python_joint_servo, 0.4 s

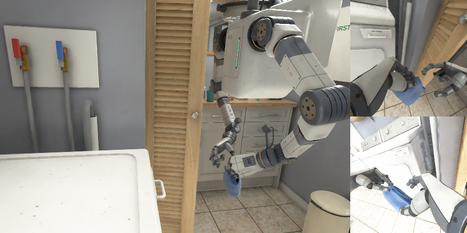R joints -15 37 -85 79 61 44 23, 73 2 823, -2 85 -53, 100 2 -1, 65, tips 15 8 124, 24 88 126, 6 87 125, -10 40 66, -22 39 59. L joints -1 55 -103 99 87 50 0, 91 83 844, -1 -70 -71, -100 1 1, 4, tips 22 -32 126, 24 -53 126, 6 -50 126, -10 -42 56, -22 -42 51. Torso joints 739. Camera 471 789 1256, -19 -95 -26, -98 19 4
right.servo_j([-0.256, 0.647, -1.486, 1.385, 1.064, 0.776, 0.395])
right.gripper.move(0.065)
right.move_thumb(0.015, 0.008, 0.124)
right.move_index(0.024, 0.088, 0.126)
right.move_middle(0.006, 0.087, 0.125)
right.move_ring(-0.010, 0.040, 0.066)
right.move_little(-0.022, 0.039, 0.059)
left.servo_j([-0.024, 0.954, -1.796, 1.723, 1.515, 0.876, 0.006])
left.gripper.move(0.004)
left.move_thumb(0.022, -0.032, 0.126)
left.move_index(0.024, -0.053, 0.126)
left.move_middle(0.006, -0.050, 0.126)
left.move_ring(-0.010, -0.042, 0.056)
left.move_little(-0.022, -0.042, 0.051)
torso.move(0.739)

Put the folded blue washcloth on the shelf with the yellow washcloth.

right.servo_j([-0.233, 0.546, -1.481, 1.274, 1.059, 0.769, 0.418])
right.gripper.move(0.052)
right.move_thumb(0.015, 0.015, 0.124)
right.move_index(0.024, 0.081, 0.126)
right.move_middle(0.006, 0.080, 0.125)
right.move_little(-0.021, 0.039, 0.059)
left.servo_j([-0.024, 0.954, -1.796, 1.723, 1.513, 0.877, 0.007])
left.gripper.move(0.000)
left.move_thumb(0.017, -0.056, 0.118)
left.move_index(0.022, -0.042, 0.122)
left.move_middle(0.006, -0.043, 0.122)
